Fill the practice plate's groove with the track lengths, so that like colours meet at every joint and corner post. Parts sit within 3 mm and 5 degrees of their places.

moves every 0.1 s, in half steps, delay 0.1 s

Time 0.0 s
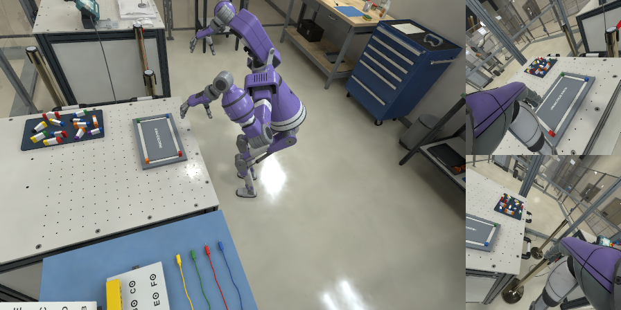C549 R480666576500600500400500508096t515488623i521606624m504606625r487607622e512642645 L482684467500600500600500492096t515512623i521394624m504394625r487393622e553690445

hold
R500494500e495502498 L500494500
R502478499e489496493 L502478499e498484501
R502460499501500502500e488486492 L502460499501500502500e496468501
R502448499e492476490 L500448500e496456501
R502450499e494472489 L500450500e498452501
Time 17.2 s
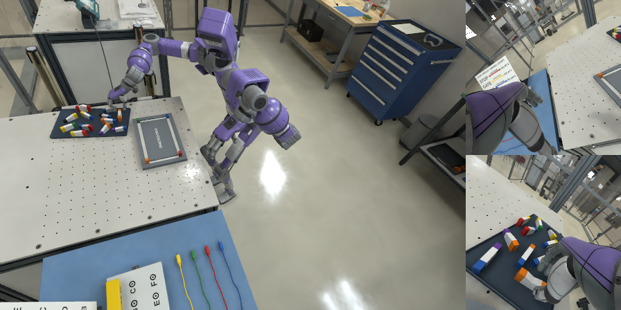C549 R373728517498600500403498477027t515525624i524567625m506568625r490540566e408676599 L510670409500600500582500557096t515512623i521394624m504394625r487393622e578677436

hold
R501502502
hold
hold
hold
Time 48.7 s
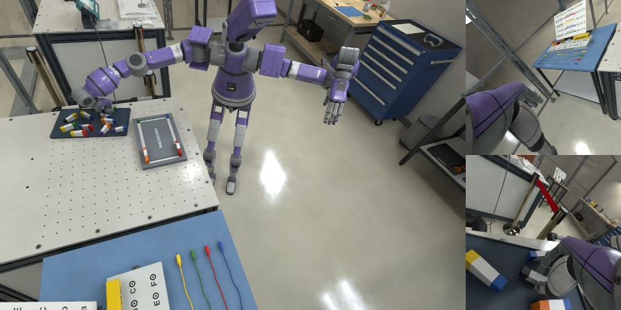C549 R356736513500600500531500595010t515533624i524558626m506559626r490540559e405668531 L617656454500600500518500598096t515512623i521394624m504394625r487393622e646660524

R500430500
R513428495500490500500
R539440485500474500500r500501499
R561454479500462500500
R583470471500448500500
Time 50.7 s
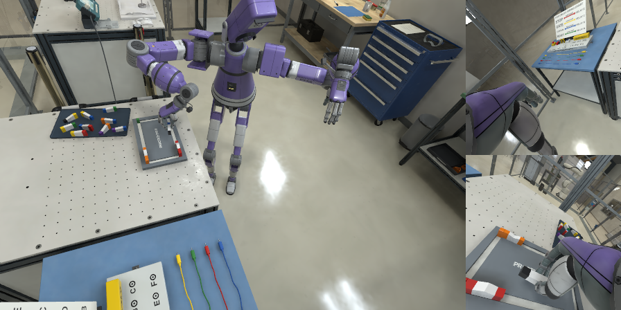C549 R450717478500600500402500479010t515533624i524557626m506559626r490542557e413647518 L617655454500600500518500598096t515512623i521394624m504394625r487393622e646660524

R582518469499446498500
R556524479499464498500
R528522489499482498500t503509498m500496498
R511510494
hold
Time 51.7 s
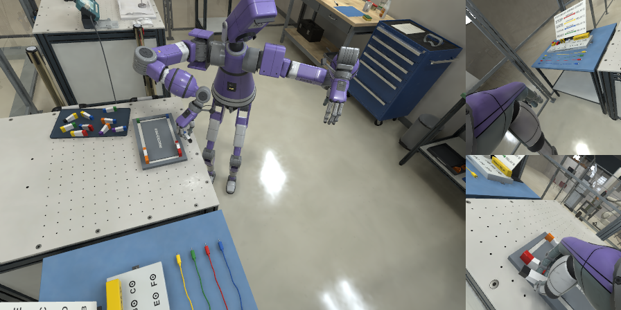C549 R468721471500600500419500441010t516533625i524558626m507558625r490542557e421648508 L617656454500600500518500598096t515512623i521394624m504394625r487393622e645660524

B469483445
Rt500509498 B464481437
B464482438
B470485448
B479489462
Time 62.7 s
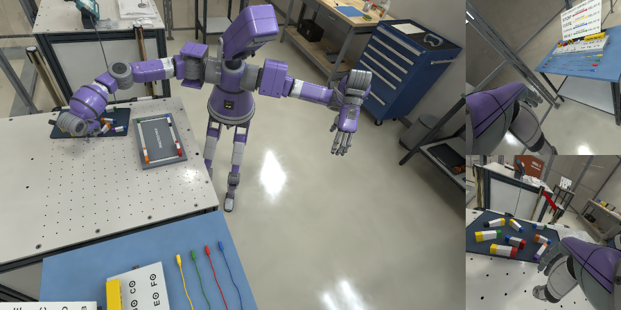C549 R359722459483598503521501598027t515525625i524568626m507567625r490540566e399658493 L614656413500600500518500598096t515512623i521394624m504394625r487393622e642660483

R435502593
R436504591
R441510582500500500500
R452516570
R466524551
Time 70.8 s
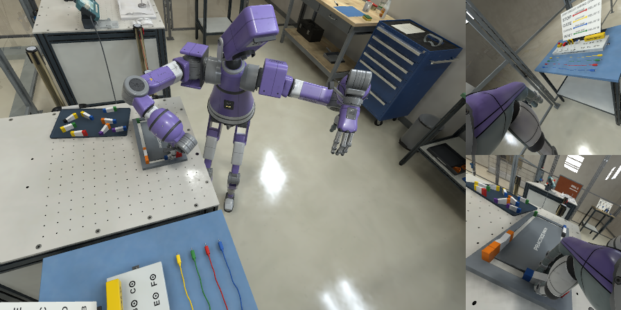C549 R453735448480598497466496594014t516532625i524560626m506561625r490542557e422655461 L614656413500600500518500598096t515512623i521394624m504394625r487393622e642660483

Rt500498500m500503500
hold
Ri500502500r500499504
Rr500499505
Rr500499506
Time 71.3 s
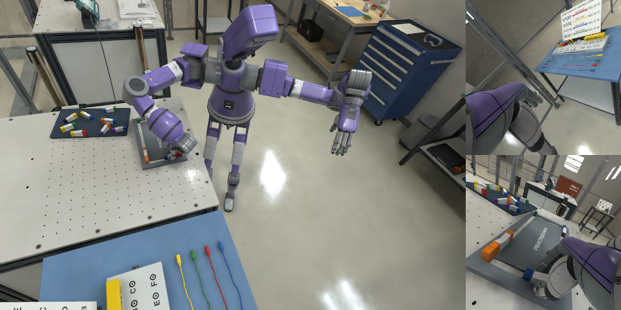C549 R453735448480598497466496594019t516529625i524563626m506564625r490541559e422655461 L614656413500600500518500598096t515512623i521394624m504394625r487393622e642660483

Rt499500500i500500499r500499505
hold
Rr500500502
Rr500500501
R500490500t500496500i500504500m500504500
R500472500
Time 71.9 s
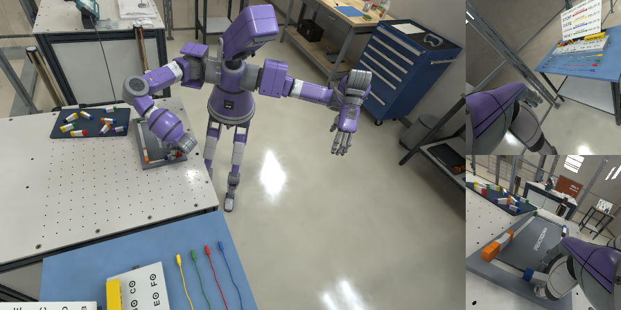C549 R453735448480598498466496594020t515529625i524564625m506564625r490540566e422655461 L614656413500600500518500598096t515512623i521394624m504394625r487393622e642660483

R497450499
R490432497
R463432493500496500500
R423448484500490500500e461466545
R388470481500486500500e451478557
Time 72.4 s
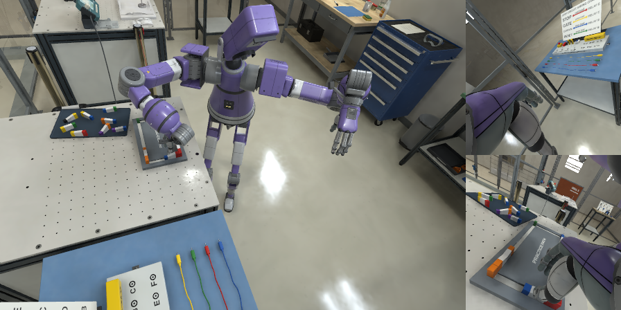C549 R448721447480598497464496593027t515525625i524568625m506568625r490540566e418648465 L614656413500600500518500598096t515512623i521394624m504394625r487393622e642660483

R372488484499486498500e448492565
R369500494499486498500e449502569
R367500504498486501500e450502577
R366500513498486501500e456504577
R369502520498486501500
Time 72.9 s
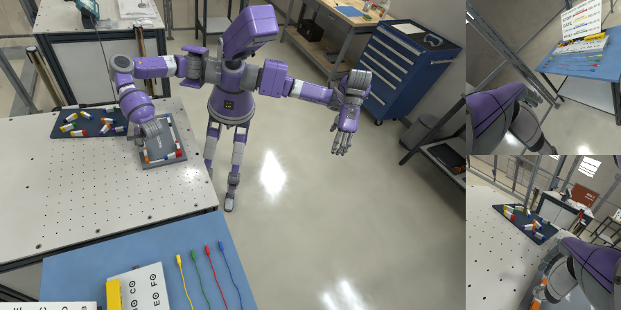C549 R415718445483598494453497588027t515525625i524568625m506568625r490540566e405646482 L614656413500600500518500598096t515512623i521394624m504394625r487393622e642660483

R369500526500488500500
R370502535501488502500
R370500541499488503500
R373502548498488501500
R378502555498488501500
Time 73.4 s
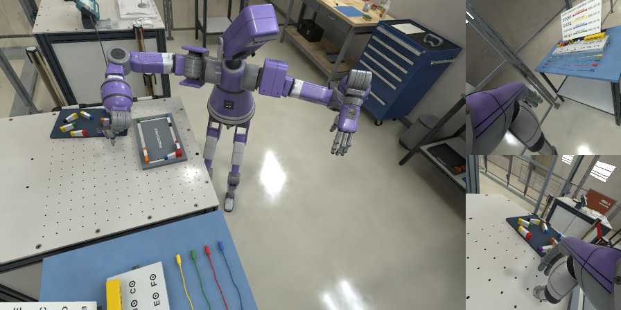C549 R382718453485598492444498583027t515525625i524568625m506568625r490540566e396649503 L614656413500600500518500598096t515512623i521394624m504394625r487393622e642660483

R380502561498488501500
R384500566498490501500
R384500572501490502500
R388500577501490502500
R393500579499490503500
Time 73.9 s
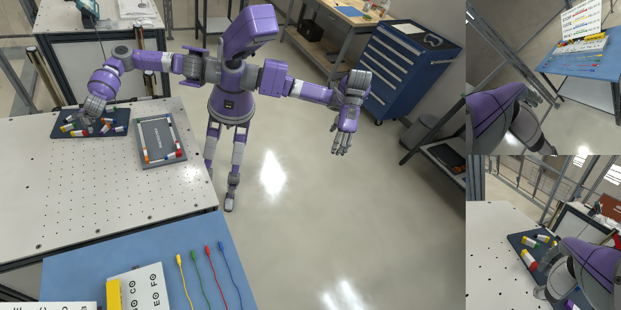C549 R353718469487599490436499577027t515525625i524568625m506568625r490540566e393657524 L614656413500600500518500598096t515512623i521394624m504394625r487393622e642660483

R394500587498490501500
R399500590498490501500
R403504595501492502500
R408510597501492502500
R419520591501492502500
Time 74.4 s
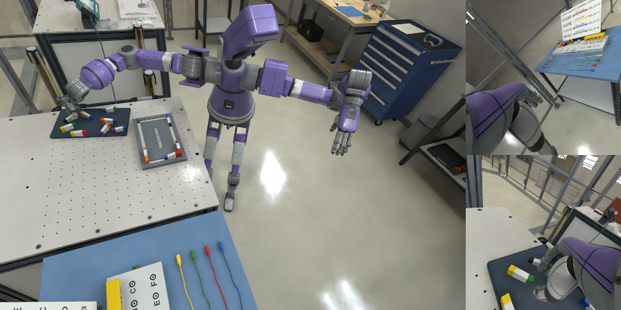C549 R327719492489599488431501572027t515525625i524568625m506568625r490540566e396663539 L614656413500600500518500598096t515512623i521394624m504394625r487393622e642660483

R434532579499494503500e508512521
R458540552499496503500e503512507
R480542525e503508501
R493532505
R498516501
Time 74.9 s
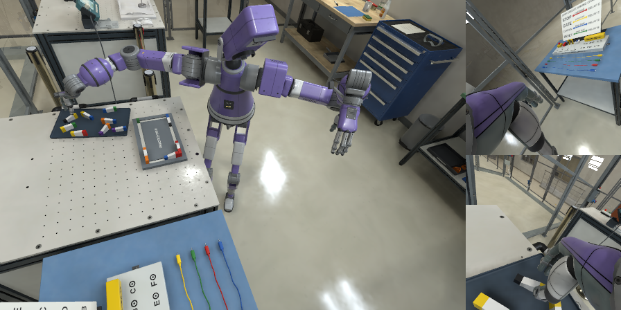C549 R315728506489599487428501569027t515525625i524568625m506568625r490540566e397666542 L614656413500600500518500598096t515512623i521394624m504394625r487393622e642660483

R500504500
hold
hold
R500508500
R500518500
R500528500e496490489
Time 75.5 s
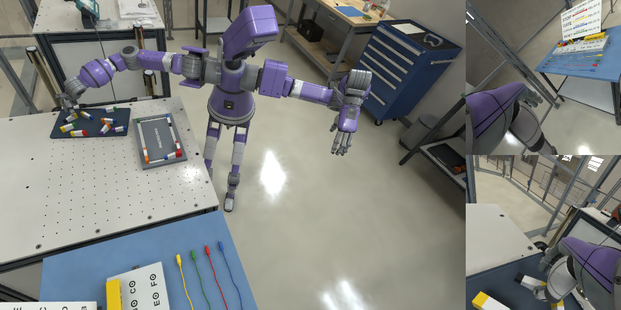C549 R315729506489599487428501569027t515525625i524568625m506568625r490540566e397666542 L614656413500600500518500598096t515512623i521394624m504394625r487393622e642660483

R500532500t500504500i500498500m500497500e494486485
R500528500t500504499i500500501m500499500e494488485
R500520500t501508498i500498500m500497499r500500498
Rt500502500i500497500m500498500r500500501
R500502500t500503500i500498500m500498500r499500500
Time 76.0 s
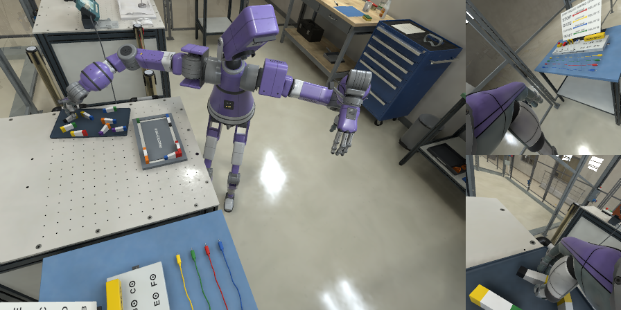C549 R315736506488599487428500569022t515530624i524567626m506566625r490540565e396663538 L614656413500600500518500598096t515512623i521394624m504394625r487393622e642660483

Rt500504499i500498499m500498499r500501498
Rt500502500i500496500m500496500r500500501
Rt500502501i500495500
Rm500497501r500499502
Rt500503500i500495500m500496500
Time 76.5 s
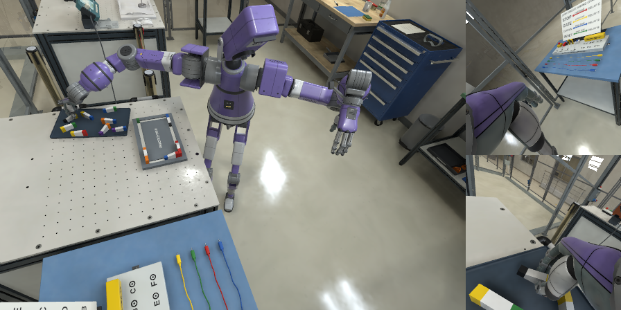C549 R315737506489599487428501569013t515533624i524562625m506562625r490540566e396663538 L614656413500600500518500598096t515512623i521394624m504394625r487393622e642660483

Rt500499500i500499500m500495500
Rt500503499i500499499m500499499
Rt501509498i499497499m500498499r500501498
Rt501510497i499497499r500500497
Rm500498499r500500497
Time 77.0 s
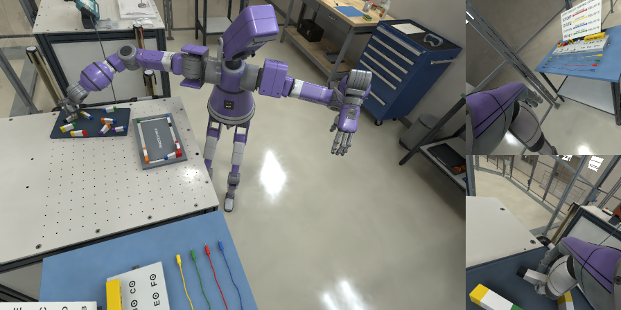C549 R315737506489599487428501569011t515534625i524560625m506560625r490540566e395663538 L614656413500600500518500598096t515512623i521394624m504394625r487393622e642660483

Rt500507498i499496499m500497499r500500497
Rm500496498r500500497
Rr500500497
hold
R500490500m499497499r500501497
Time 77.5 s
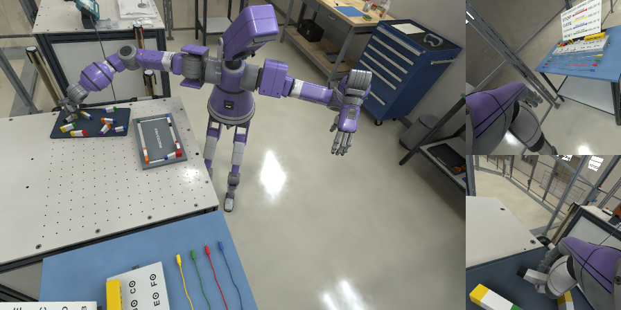C549 R315737506489599487428501569010t515534624i523560626m507560625r490540561e395663538 L614656413500600500518500598096t515512623i521394624m504394625r487393622e642660483

R500472500
R504452500
R510436503500504500500r500501499
R536436510500520500500
R574448519500540500500
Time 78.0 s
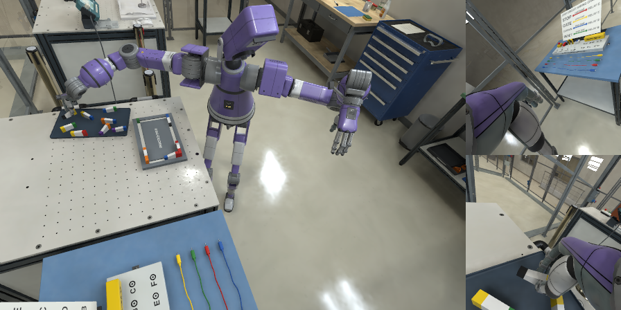C549 R316728506488599487428500570010t515534624i523560626m506560625r490541558e397664542 L614656413500600500518500598096t515512623i521394624m504394625r487393622e642660483

R604468527500558500500e516510541
R621486531502566499500e516514537
R621498531501568497500e511500528 Le500498500
R622502533501568497500e509480524 Le500498500
R624504534501568497500e509466522
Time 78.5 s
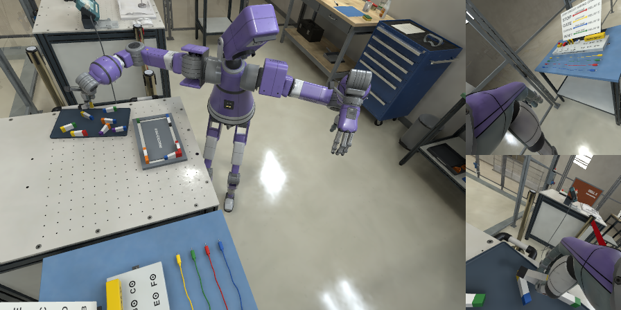C549 R341720513483598494469501595010t515535624i523560626m506560625r490542557e400665553 L614656413500600500518500598096t515512623i521394624m504394625r487393622e642660483

R628502533501570497500e508458521
R626502533501570497500e510458522
R624502532500568496500e513456523
R624502534500570496500e516450524
R624500534500570496500e520438524
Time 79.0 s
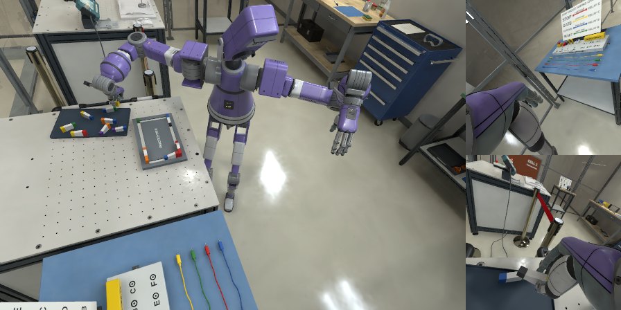C549 R372720522482598504527501596010t515535624i523560626m506560625r490542557e403656559 L614656413500600500518500598096t515512623i521394624m504394625r487393622e642660483

R622502535500570496500e524432523
R624502534500570496500e531434527
R619500532499568498500
R612502530499564498500
R595504526499554496500
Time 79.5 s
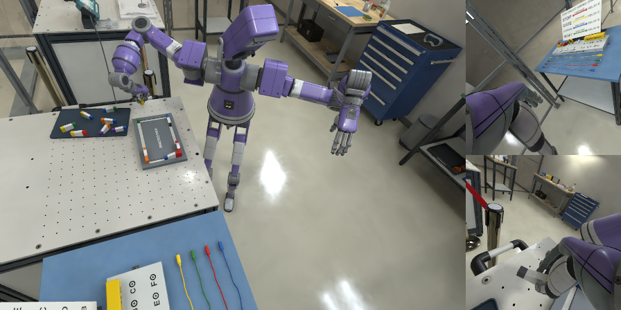C549 R403720531487598513577501564010t515535624i523560626m506560625r490542557e410640567 L614656413500600500518500598096t515512623i521394624m504394625r487393622e642660483

R574506521500542496500
R550506513500528496500
R524502506501514497500
hold
R500500500499502498500
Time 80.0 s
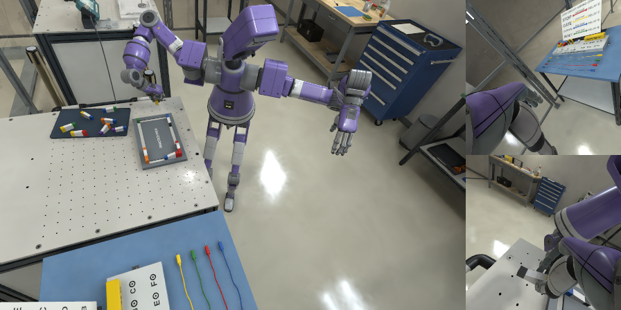C549 R420721535493598516593500537010t515535624i523560626m506560625r490542557e418636574 L614656413500600500518500598096t515512623i521394624m504394625r487393622e642660483

Re501508504
hold
hold
hold
B501502500
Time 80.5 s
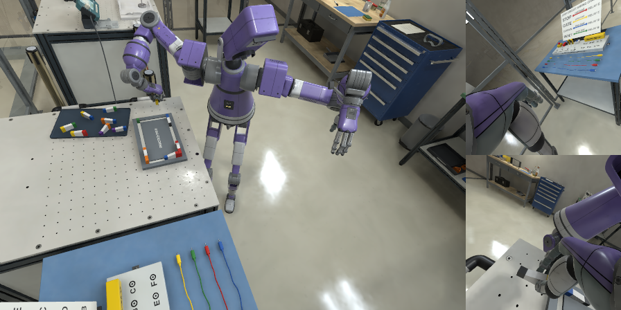C549 R420721535494599516593500536010t515535624i523560626m506560625r490542557e418637574 L614656413500600500518500598096t515512623i521394624m504394625r487393622e642660483

B506506500
B514513500
B521520500
B528526500
R503498497501500502500 B533531500
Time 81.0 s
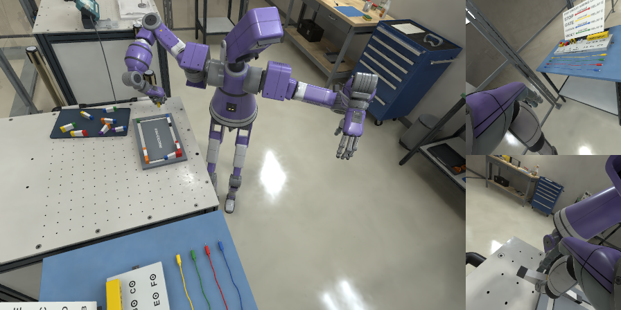C549 R424721529494599516593500536010t515535624i523560626m506560625r490542557e422637569 L618655406500600500518500598096t515512623i521394624m504394625r487393622e646660478

B536534500
B538536499
B538536499
B536534500
B533531500
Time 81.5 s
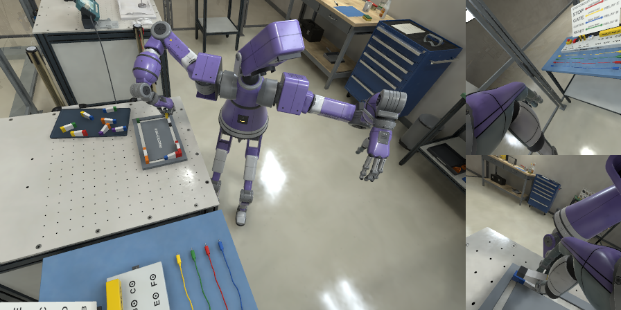C549 R439721506494599516593500536010t515535624i523560626m506560625r490542557e436637548 L633656383500600500518500598096t515512623i521394624m504394625r487393622e659660456

B528527500
B523522500
B516516500
Rt500506498i500495498 B509508500
R497502503
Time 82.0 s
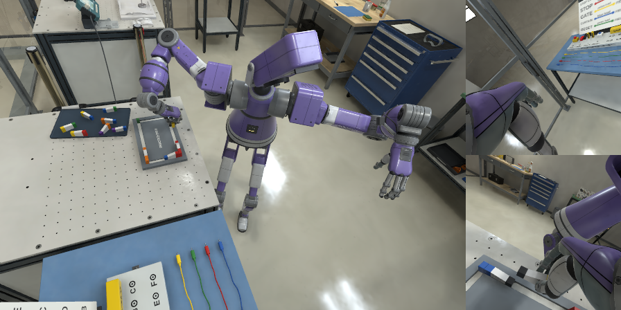C549 R449721492493598516593500536010t515535624i523560626m506560625r490542557e446637532 L643656369500600500518500598096t515512623i521394624m504394625r487393622e670660440

hold
hold
Ri499497499
hold
hold
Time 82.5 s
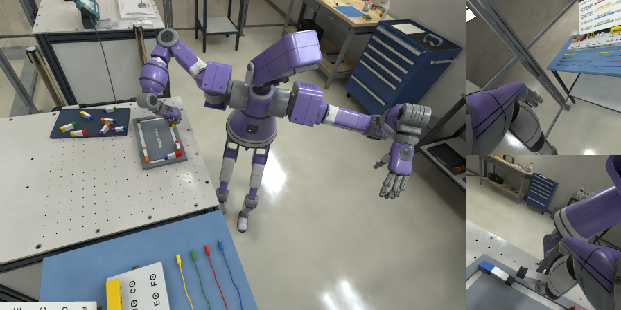C549 R448721492494599516593500536010t514534624i524559625m506560625r490542557e447637531 L642656369500600500518500598096t515512623i521394624m504394625r487393622e670660440

hold
hold
hold
R499508496499504498500
R497516493499508496500
R498522494
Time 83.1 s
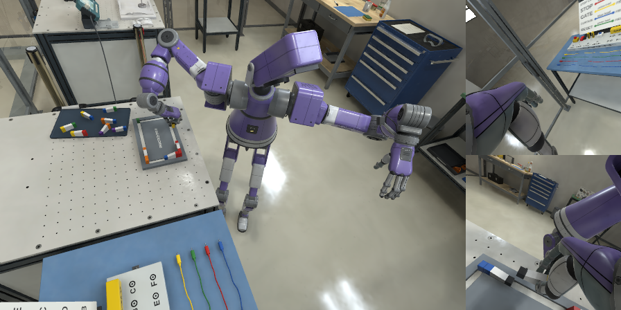C549 R448722492494599516594500535010t514534624i523559625m506560625r490542557e446637531 L642656369500600500518500598096t515512623i521394624m504394625r487393622e670660440

R499522498
R500520500500502500500
R500520500
R500520500
R500520500
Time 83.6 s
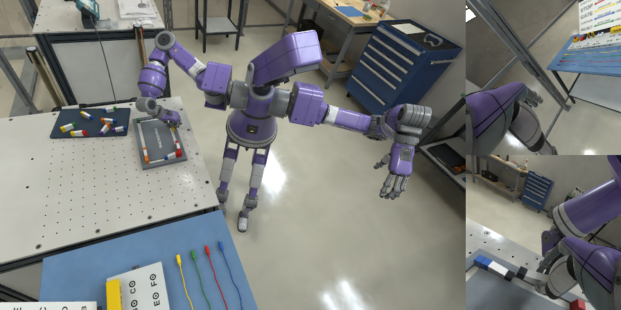C549 R448727491496599516595499532010t514534624i523559625m506560625r490542557e444639529 L642656369500600500518500598096t515512623i521394624m504394625r487393622e670660440

R500522500
R499522503
R497520503e494512496
R498516505
R499512503
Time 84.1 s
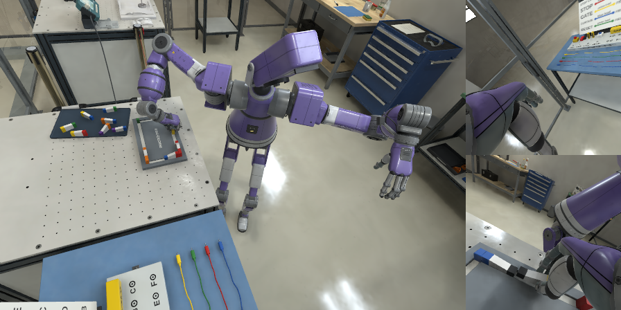C549 R448733491496599516595499532010t514534624i523559625m506560625r490542557e441641527 L642656369500600500518500598096t515512623i521394624m504394625r487393622e670660440

R501508502
R501504502
Rt502507498m500496498
hold
R500500500
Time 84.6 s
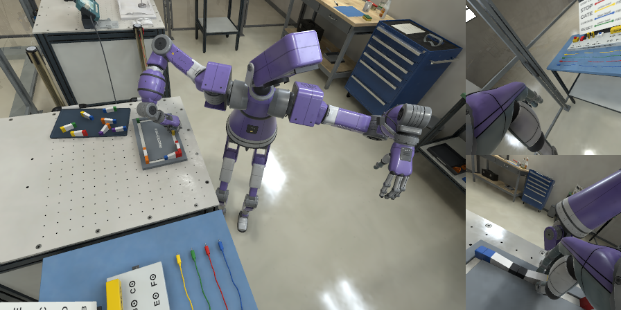C549 R448735492496599516595499532010t514534624i523559625m506559625r490542557e441642526 L642656369500600500518500598096t515512623i521394624m504394625r487393622e670660440

Rt501505499i500498499m500498499
Rt500502500i500499500m500499500
Rt500499500i500501500m500501500
Rt500499500i500502500m500501500
Rt500498500i500502500m500502500
Rt500498500i500503500m500503500
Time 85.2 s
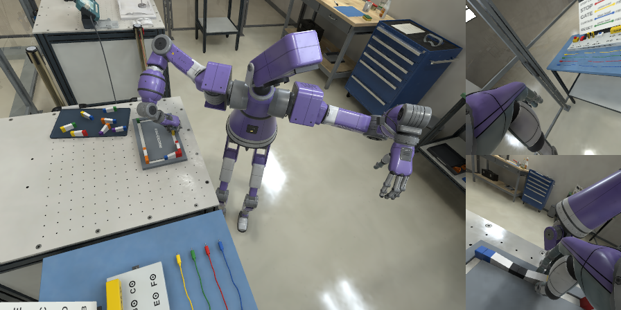C549 R448735492496599516595499532014t514532624i524560625m506561625r490542557e441642526 L642656369500600500518500598096t515512623i521394624m504394625r487393622e670660440

Ri500502500
Rr500499502
Rt501499500i500501500r500499505
Rr500499506
Rr500499506
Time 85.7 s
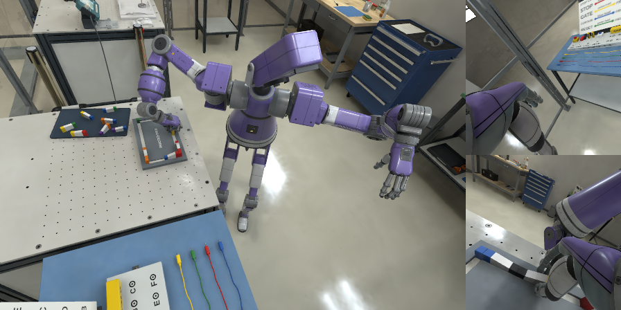C549 R448735492496599516595499532018t515530624i524563625m506563625r490541561e441642526 L642656369500600500518500598096t515512623i521394624m504394625r487393622e670660440

Ri500501500
hold
R500498500t500497500i500503500m500503500r500500501
R500482500t500496500i500504500m500504500
R498462501500498500500
R485444499500486500500e516486513
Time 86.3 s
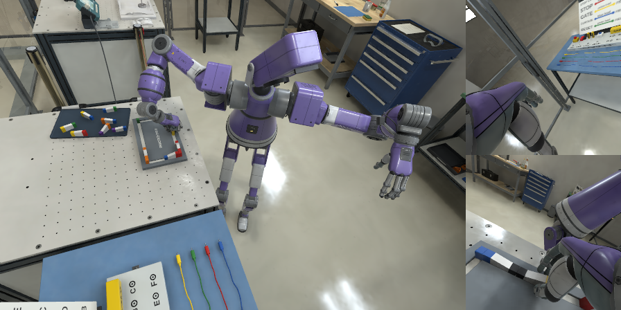C549 R448733492496599516595499532023t515528624i524566625m506566625r490540566e442641527 L642656369500600500518500598096t515512623i521394624m504394625r487393622e670660440

R467438498499472498500e509488507
R439450497497450499500e494496489
R415470496497432497500e480500476
R402486495497420497500e473504469
R402496495497418497500e475486462
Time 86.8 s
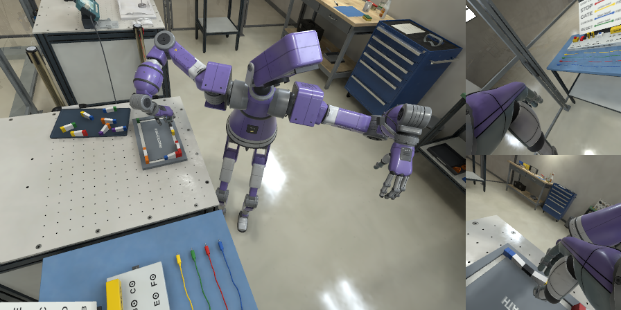C549 R436721491493599511579499561027t515526624i524568625m506567625r490540566e442639527 L642656369500600500518500598096t515512623i521394624m504394625r487393622e670660440

R402500495497418497500
R401500493499418496500
R399500493499416496500
R397502494499416496500
R400502495499418496500e499496498
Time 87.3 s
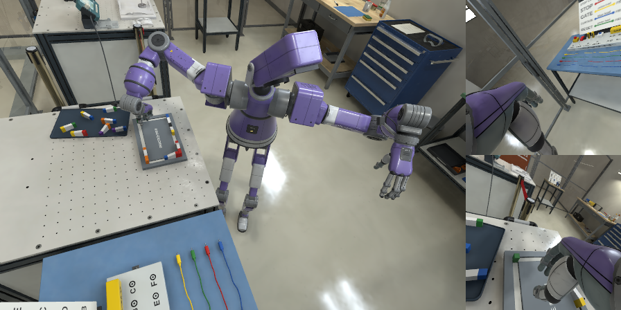C549 R411720489492600502519499598027t515526624i524568625m506567625r490540566e438636520 L642656369500600500518500598096t515512623i521394624m504394625r487393622e670660440

R399500493500418496500e501498502
R399500493501418497500e503496503
R399500493501418497500e505496502
R397502494503416497500e503498503
R402506495503418497500e501502502
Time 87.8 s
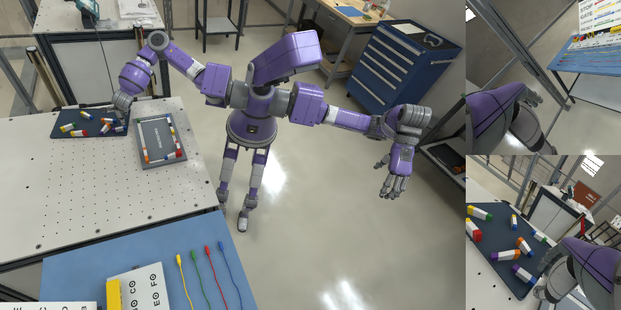C549 R385720488497600498450500586027t515526624i524568625m506567625r490540566e438635519 L642656369500600500518500598096t515512623i521394624m504394625r487393622e670660440

R406514495504424499500e495508498
R419524495503434501500e491516493
R443532496503452501500e488518490
R467534498501472502500e488518490
R487522499501488502500
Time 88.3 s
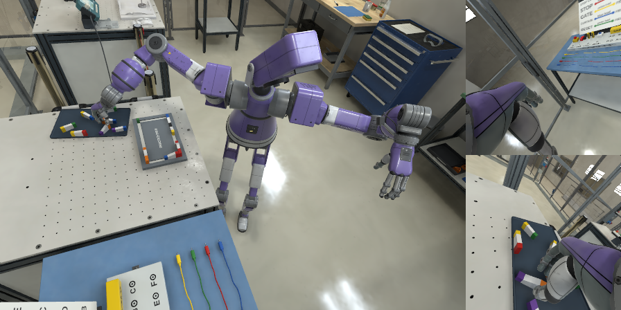C549 R364725486500600500410500543027t515526624i524568625m506567625r490540566e436638518 L642656369500600500518500598096t515512623i521394624m504394625r487393622e670660439

hold
R500502500
hold
R498502501
R500508504
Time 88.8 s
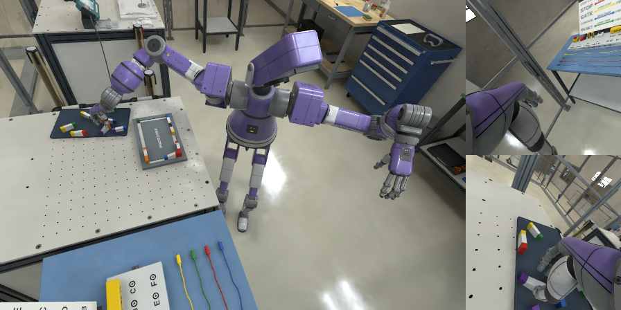C549 R362728486500600501408499538027t515526624i524568625m506567625r490540566e435639517 L642656369500600500518500598096t515512623i521394624m504394625r487393622e670660440

R499518509499500498500
R498534507
R499542503t500504500i500498500m500497500
R500534500i500501500m500499499
R500520500t501508499i500498500m500497499r500500498
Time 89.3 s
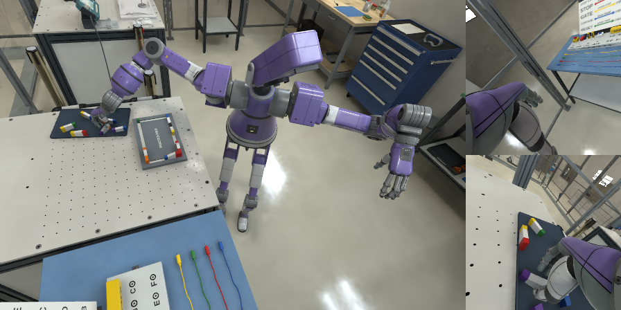C549 R362734487501600500407500538026t515526624i524567625m506567625r490540566e433641515 L642656369500600500518500598096t515512623i521394624m504394625r487393622e670660440

R500510500t500501500i500497500m500498500r500500501
Rt500503499i500499500m500499500r500501500
R500500500t500498500i500499500m500500501r500500501
Rt500501500
Rt500505499i500497500m500498500r500500498
Rt500503500i500496500m500496500r500500501
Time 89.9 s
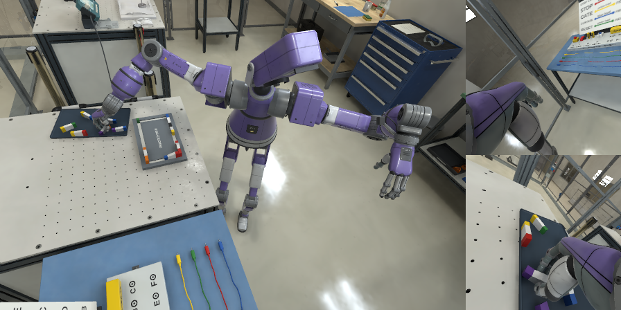C549 R362737487501600500407500538018t515531624i524565625m506565625r490540566e433642514 L642656369500600500518500598096t515512623i521394624m504394625r487393622e670660440

Rt500503500i500496500m500495500r500500501
Ri500496500m500495500r500500501
Rt500498500i500496500m501500500
Rt500499500i500501500m500499499
Rt500505499i500499500m500498499r500500499
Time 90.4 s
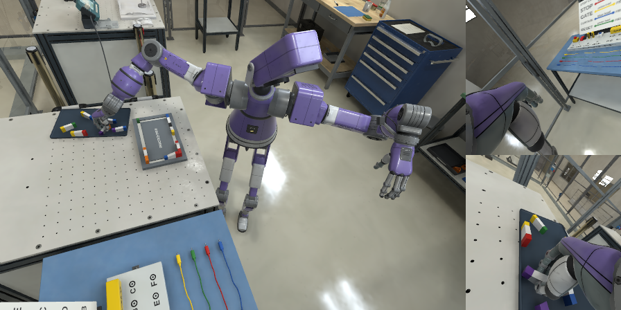C549 R362737487500600500408500538013t515533624i524560625m506560626r490540566e433642514 L642656369500600500518500598096t515512623i521394624m504394625r487393622e670660440

Rt501509498i499499499m500496498r500500497
Rt500507498i499497499m500496499
Ri499496499m500495499r500500497
Rr500500497
Ri500497499
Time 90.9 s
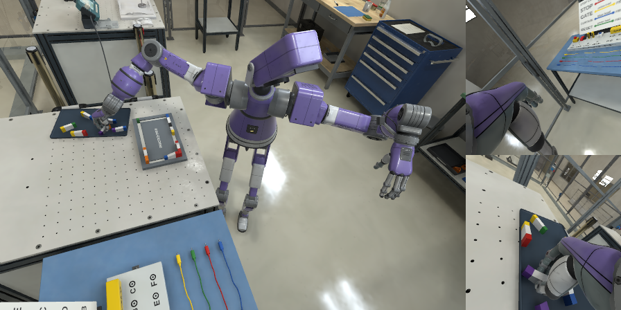C549 R362737487500600500407500538011t515534624i523560625m506559625r490541563e433642514 L642656369500600500518500598096t515512623i521394624m504394625r487393622e670660440

R500496500m500497498r500500497
R500482500
R501462502e513488518
R504440500500504500500r500501498
R511430496498512501500
